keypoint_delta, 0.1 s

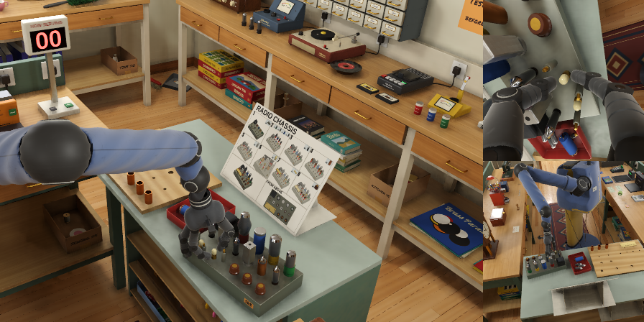R -14 1046 1189, 21 97 10, -94 23 -26, 46, tips 0 -22 177, 15 21 178, -15 72 178. Base. Camera 1127, 3 53 85, 100 -6 0

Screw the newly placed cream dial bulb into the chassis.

R504499487474501537503499499t500500500i500500500m500500500 B500500500
